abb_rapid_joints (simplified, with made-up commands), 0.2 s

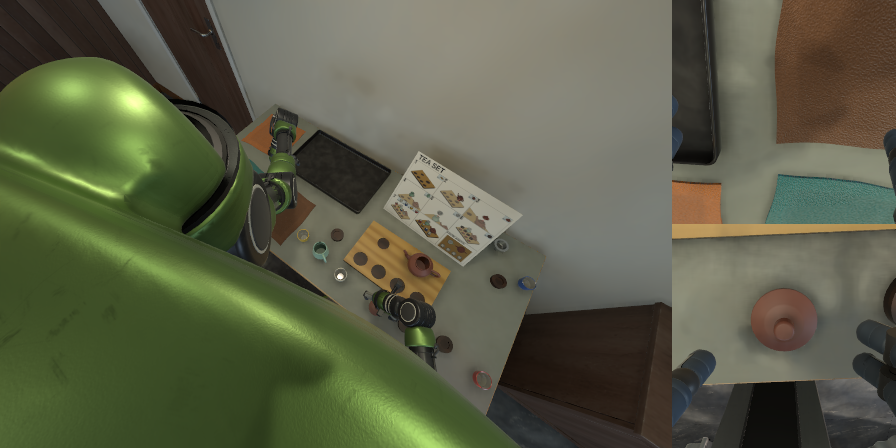R joints -34 -28 112 37 -65 111, 239 -40 79, 0 0 -100, 5 -100 0, 90, tips 0 -54 146, 12 54 147, -12 52 146. L joints 41 32 53 -28 -115 -46, 443 595 141, 0 0 -100, -100 0 0, 126, tips 0 75 145, 12 -74 147, -12 -74 147. Torso joints 764. Base. Head 37 65. Camera 80 38 967, 33 25 -91, 61 -80 0
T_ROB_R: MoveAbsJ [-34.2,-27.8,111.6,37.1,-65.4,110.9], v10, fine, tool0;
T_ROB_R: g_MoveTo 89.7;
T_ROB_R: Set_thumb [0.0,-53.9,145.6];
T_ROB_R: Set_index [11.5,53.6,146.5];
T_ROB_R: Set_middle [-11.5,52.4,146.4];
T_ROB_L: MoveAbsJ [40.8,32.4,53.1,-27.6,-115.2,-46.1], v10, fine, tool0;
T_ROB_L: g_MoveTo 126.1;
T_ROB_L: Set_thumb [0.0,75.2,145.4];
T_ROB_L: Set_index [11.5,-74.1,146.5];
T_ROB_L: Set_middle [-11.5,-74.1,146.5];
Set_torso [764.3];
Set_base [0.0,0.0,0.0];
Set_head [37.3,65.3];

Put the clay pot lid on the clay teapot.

T_ROB_R: MoveAbsJ [-34.1,-27.1,107.9,38.0,-63.0,108.8], v80, fine, tool0;
T_ROB_R: g_MoveTo 68.2;
T_ROB_R: Set_thumb [0.0,-42.3,145.6];
T_ROB_R: Set_index [11.5,41.0,146.5];
T_ROB_R: Set_middle [-11.5,39.8,146.4];
Set_base [0.0,0.1,0.0];
